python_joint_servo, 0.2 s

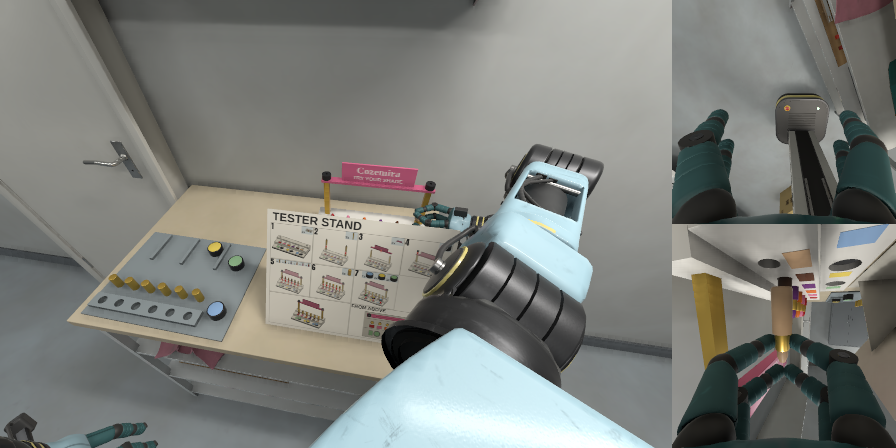R joints 15 93 -106 62 73 87 -62, 276 -642 142, 96 21 -19, -22 98 -2, 10, tips 19 -15 131, 19 12 131, -19 7 129, -19 -7 129. L joints 49 47 -67 119 -118 96 -24, 383 149 119, 0 0 -100, 0 -100 0, 112, tips 19 66 131, 19 -66 131, -19 -66 131, -19 66 131. Torso joints 812. Base. Head -50 45. Camera 104 -65 665, 45 -55 -70, -77 -64 0
right.servo_j([0.270, 1.616, -1.845, 1.088, 1.276, 1.519, -1.078])
right.gripper.move(0.010)
right.move_thumb(0.019, -0.015, 0.131)
right.move_index(0.019, 0.012, 0.131)
right.move_middle(-0.019, 0.007, 0.129)
right.move_ring(-0.019, -0.007, 0.129)
left.servo_j([0.855, 0.813, -1.165, 2.083, -2.052, 1.670, -0.425])
left.gripper.move(0.112)
left.move_thumb(0.019, 0.066, 0.131)
left.move_index(0.019, -0.066, 0.131)
left.move_middle(-0.019, -0.066, 0.131)
left.move_ring(-0.019, 0.066, 0.131)
torso.move(0.812)
base.move(0.000, 0.000, 0.000)
head.move(-0.880, 0.778)

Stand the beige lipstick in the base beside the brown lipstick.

right.servo_j([0.252, 1.515, -1.869, 1.017, 1.448, 1.572, -1.084])
right.gripper.move(0.000)
right.move_thumb(0.019, -0.011, 0.130)
right.move_index(0.019, 0.006, 0.128)
right.move_middle(-0.019, 0.006, 0.129)
right.move_ring(-0.019, -0.006, 0.129)
